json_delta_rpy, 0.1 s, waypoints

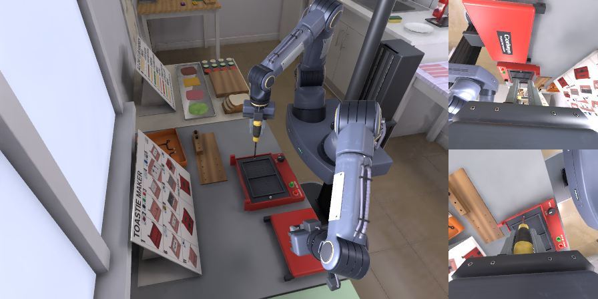R 381 59 1015, -1 -1 -100, -94 33 0, 29. L 387 484 1007, 0 -70 -71, 100 0 0, 18. Base. Camera 662 840 1691, -14 -71 -69, -98 20 -1

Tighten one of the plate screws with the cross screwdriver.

{"right": {"position": {"x": -0.4, "y": -1.0, "z": -3.6}, "rotation": {"roll": 0.0, "pitch": 0.0, "yaw": -21.6}, "grip": 0.00}, "left": {"position": {"x": -0.2, "y": -0.3, "z": 0.3}}, "base": {"forward": -0.1, "left": -0.1, "turn_left": 0.0}}
